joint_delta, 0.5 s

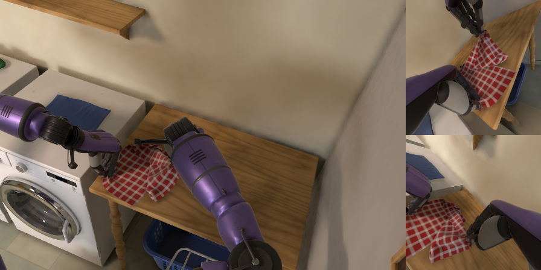R joints 110 59 -101 109 76 -59 38, 806 -373 164, 0 0 -100, 96 29 0, 0, tips 24 71 217, 38 92 221, 8 87 218, -22 88 213, -48 92 191. L joints 93 16 -94 102 54 -65 62, 732 -99 28, 0 0 -100, -85 53 0, 0, tips 26 -66 219, 36 -90 221, 6 -91 220, -22 -88 212, -48 -92 191. Torso joints 379. Camera -43 -713 1222, 68 19 -70, 36 -93 9

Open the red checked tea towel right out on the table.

R498500499500498502501500t505523492i498481493m500497499l501501500 L531483524477547482477500t503470490i499517494m501508496r500500500l500500500 T502
